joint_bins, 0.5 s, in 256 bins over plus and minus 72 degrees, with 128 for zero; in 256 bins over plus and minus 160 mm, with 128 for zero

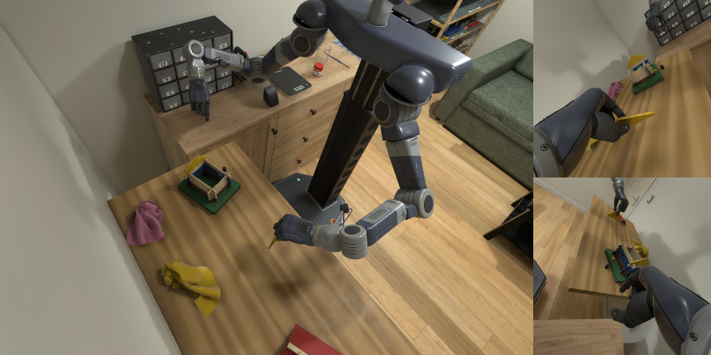R joints 62 46 -46 82 81 -100 -67, 465 -299 133, 5 15 -99, 34 93 16, 21, tips 15 22 124, 15 72 126, 6 43 74, -10 40 66, -21 39 60. L joints 78 48 -73 86 99 -70 -65, 490 263 116, 21 -33 -92, -51 77 -39, 0, tips 15 -38 124, 16 -55 126, 7 -44 71, -10 -40 63, -21 -39 57. Torso joints 613. Base. Camera 777 496 904, -37 -44 -82, -83 55 8

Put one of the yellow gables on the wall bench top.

128 128 128 128 128 128 128 55 128 128 128 128 128 128 128 128 128 128 128 128 128 128 128 138 125 138 90 148 106 86 0 128 128 128 128 128 128 128 128 128 128 128 128 128 128 128 129 128 128 128
